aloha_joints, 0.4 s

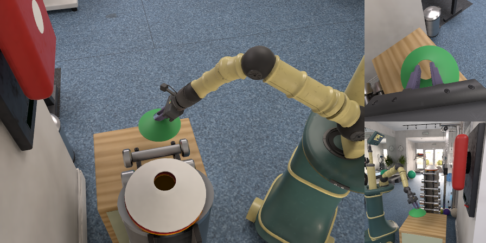R joints 69 57 -14 89 116 15 -114, 224 -675 833, 22 -61 -76, -94 -34 0, 24. Torso joints 640. Camera 920 -116 1840, -55 -35 -76, -54 84 0
[1.212, 0.990, -0.239, 1.557, 2.017, 0.258, -1.995, 0.22, 0.640]

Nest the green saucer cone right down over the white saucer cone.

[1.190, 0.796, -0.211, 1.618, 1.479, 0.250, -1.538, 0.28, 0.640]
